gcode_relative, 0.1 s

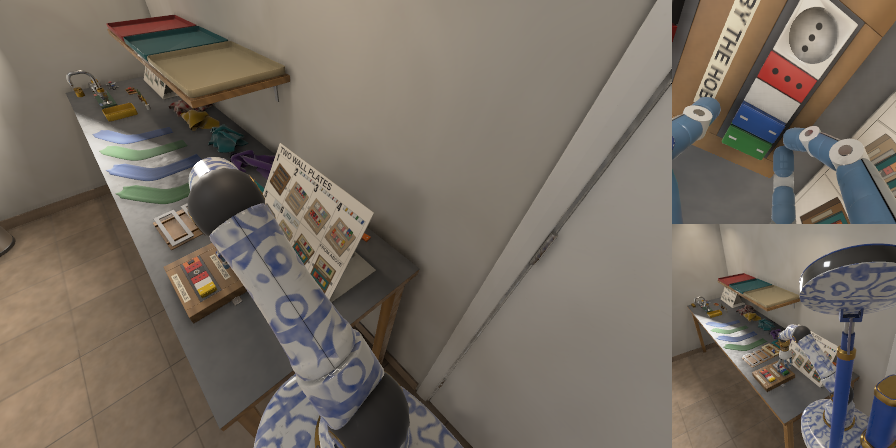R 603 -48 70, 0 -2 -100, 5 -100 2, 41, tips 0 -66 147, 8 3 146, -9 5 147. Base. Head -39 45. Camera 4 100 743, 55 -44 -70, -63 -78 0

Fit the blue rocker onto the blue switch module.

G91 G1 X-0.6 Y8.2 Z-1.4 A0.4 B-0.4 C-0.5 S41.8
M100 (index) -0.8 1.1 -0.1
